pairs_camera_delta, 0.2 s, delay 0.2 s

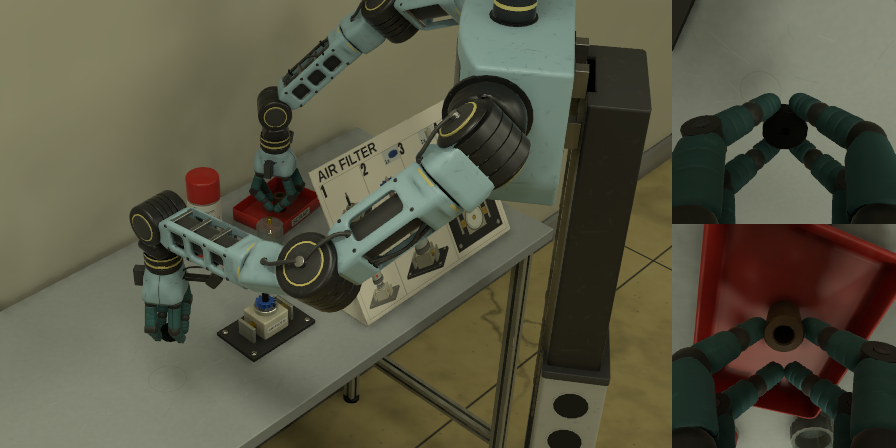R -121 -44 2286, -1 81 59, 96 17 -22, 21, tips 19 -19 131, 19 19 131, -19 8 128, -19 -8 127. L -265 170 1798, -1 81 58, -13 58 -81, 5, tips 19 11 131, 19 -10 131, -19 -10 130, -19 11 131. Base. Camera 2161, 1 -81 -59

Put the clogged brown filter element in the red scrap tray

R: position x=+0 y=+1 z=+1 rotation rx=-0.1 ry=+0.0 rz=+0.0 grip=+2 thumb thumb_x=+0 thumb_y=-2 thumb_z=+0 index index_x=+0 index_y=+2 index_z=+0 middle middle_x=+0 middle_y=+3 middle_z=+0 ring ring_x=+0 ring_y=-3 ring_z=+0 | L: position x=+0 y=+0 z=+0 grip=-5 thumb thumb_x=-1 thumb_y=-4 thumb_z=-1 index index_x=+3 index_y=+9 index_z=-4 middle middle_x=+3 middle_y=+8 middle_z=-3 ring ring_x=+3 ring_y=-9 ring_z=-4 | base forward=+0 left=+0 turn_left=+0.0
